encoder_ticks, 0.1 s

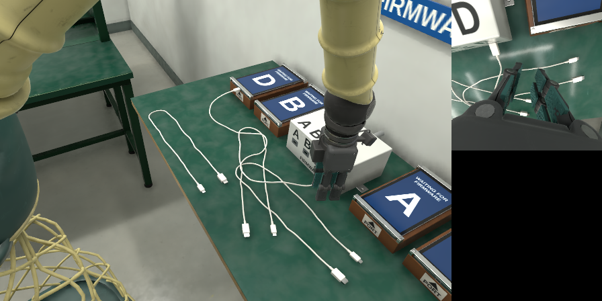R joints 136 24 -6 110 -32 -25 48, 667 -423 920, 2 -1 -100, -63 -77 -1, 27. Torso joints 705. Base. Camera 158 -675 1503, 48 57 -67, 76 -65 0
3597,2316,1985,3301,1683,1768,2595,27,705,0,0,2048

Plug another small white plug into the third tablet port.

3599,2317,1938,3294,1757,1772,2712,27,706,0,0,2048
